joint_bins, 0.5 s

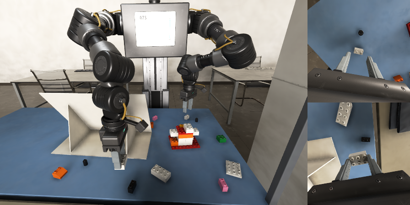R joints 84 1 -125 48 -58 18 -124, 635 -137 94, 0 0 -100, 100 -4 0, 46. L joints 71 11 -131 139 -74 -46 82, 221 181 66, 1 -1 -100, 70 -71 1, 47. Torso joints 854. Base. Camera 996 -26 436, -92 1 -38, 2 100 -2

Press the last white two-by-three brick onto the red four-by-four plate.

126 90 131 96 113 138 158 84 128 127 128 128 128 128 129 108 128 128 128 128
